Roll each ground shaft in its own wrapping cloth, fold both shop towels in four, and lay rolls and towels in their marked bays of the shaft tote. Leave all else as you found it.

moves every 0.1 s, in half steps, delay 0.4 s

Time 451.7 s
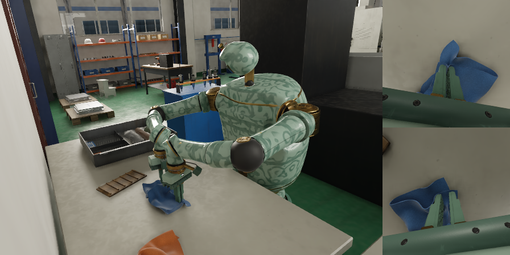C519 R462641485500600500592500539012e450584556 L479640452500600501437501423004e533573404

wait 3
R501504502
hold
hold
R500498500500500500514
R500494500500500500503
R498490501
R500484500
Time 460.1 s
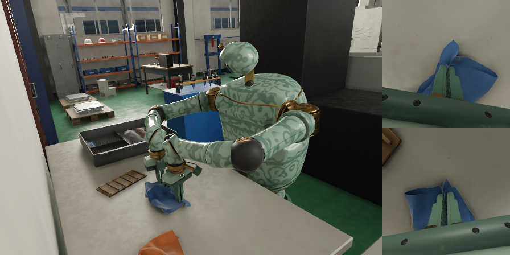C519 R458641483501600500592499538006e450584555 L479640452500600501437501423004e533573404

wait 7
R500494500 L502494499
R500482500500498500500 L501482497
R498466501500496500500 L501466497498502501500
R498454501500496500500 L504452499
R498444501500496500500 L506444500499502498500
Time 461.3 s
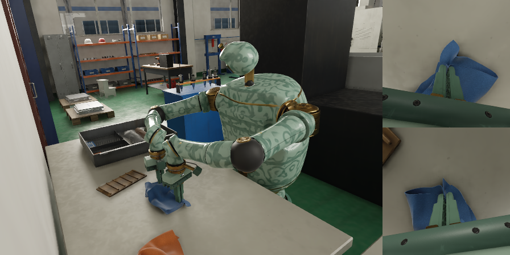C519 R458641483501600500592499539003e450584555 L479640452500600501437501423004e533573404

R496442501500496500500 L506444500499502498500
R494442500500494500500 L506442498
R494442500 L506442498500502500500
R494442500501496502500 L506444498499504498500
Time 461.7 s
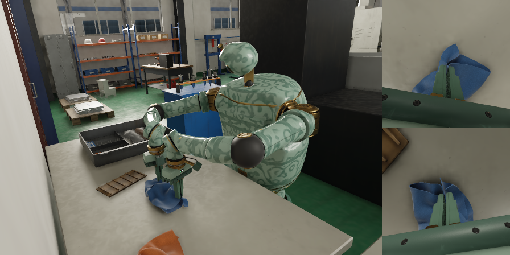C519 R458635483501600500591499540003e449580555 L480634451500600500436500423004e533569403

R492440501501494502500 L504444500
R491440504500490500500 L505442502
R490440508500486500500 L509440501
R487438511500484500500 L513438501
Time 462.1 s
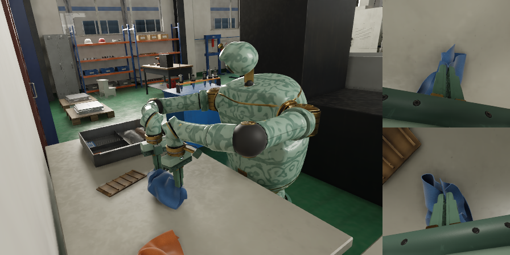C519 R457623483501600500590499543003e449573555 L481622451500600500435500424004e535561402

R486438514502484499500 L514438503
R484440515502484499500 L517438504
R482444514500482500500 L517442504
R484450508500482500500 L517450506
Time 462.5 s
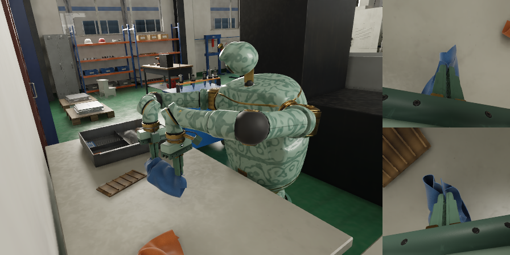C519 R455610484500600500587500550003e449565556 L482610451501600499434500425004e536552403

R485456506501482502500 L517456506500498500500
R485464501501480502500 L517464506499490498500
R487470499501478502500 L518470508499484498500
R485472495501478502500 L518474512497482499500
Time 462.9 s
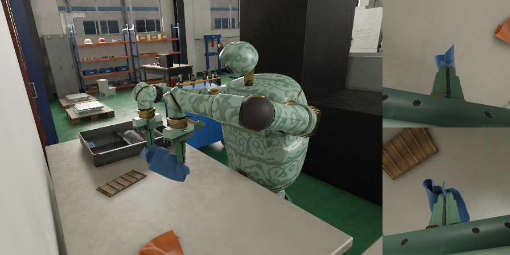C519 R451598487501600500580499560003e450556558 L485597452501600500434500425004e539544403

R483474494501476502500 L518474514497482499500
R481476495501476504500 L518476519499482498500
R479478495501476504500 L516478520499482498500
R482478492501476502500 L515478522499480498500
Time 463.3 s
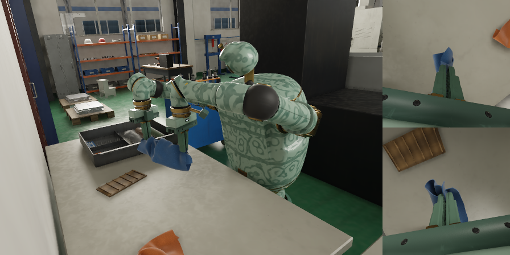C519 R449590487501600500570499571003e451551557 L488589454500600500439501421003e542537404

R482480492501476502500 L513480523499480498500
R482482492501476502500 L514482525499482498500
R481484490501476502500 L512482525500482500500
R481484490501476502500 L512484525500482500500
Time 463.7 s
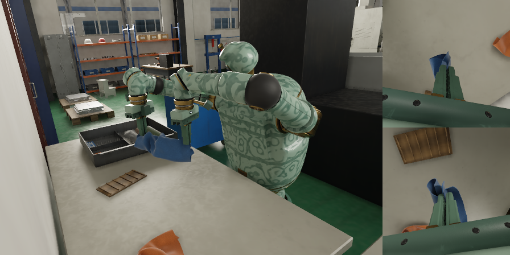C519 R445584485501600500557499582003e452546555 L491584457500600500449500414003e543531407

R486486491501476502500 L510486526500482500500
R488486492498476501500 L506488528500480500500
R488488492498476501500 L504488526502480499500
R489490494500476500500 L503488525502480499500
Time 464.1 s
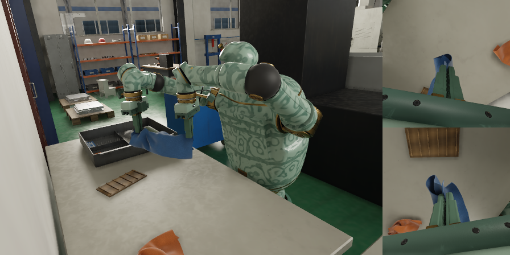C519 R442580483501600501542499591003e454542552 L493580462501600499462500408003e544525411

R491492493501476502500 L502490523500478500500
R492490490498476501500 L502490523500476500500
R496490489498476501500 L501492525500476500500
R497492486500476500500 L501492525500476500500e490496519
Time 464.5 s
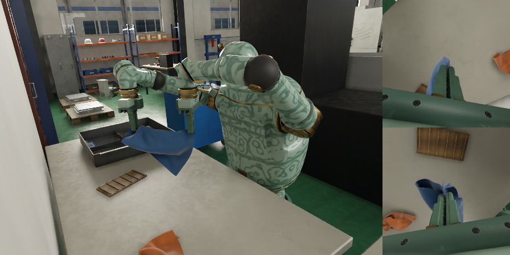C519 R439578481501600500525500597003e455540550 L495577468501600500475500403003e544521415

R496492484501476502500 L500492528500476500500e488502513
R497492482500476500500 L497492527501476502500e489498517
R500490483500476500500 L498492529501476502500e493492522
R502492482500476500500 L498492529500476500500e490496523
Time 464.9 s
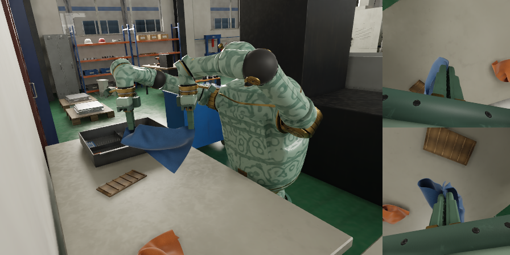C519 R437576479500600500508500600003e456538547 L495576472501600500492500400003e544517420

R501492480500476500500 L496494529500476500500e484504519
R500494477500476500500 L494496530500476500500e481508518
R501494476498476501500 L494494530501476502500e480510516
R504494477498476501500 L495494532500476500500e480510521
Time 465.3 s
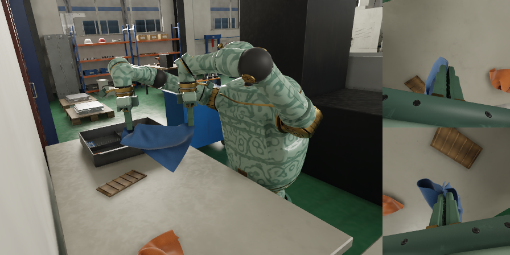C519 R436575475501600501490499599003e457536543 L495574478501600500509500400003e542517424

R505494479500476500500 L493496533500476500500e481508522
R506496476500476500500 L490498534500476500500e481508524
R506496476498476501500 L489496532501476502500e481508524
R507498478499478503500 L492498529501480502500e484508521
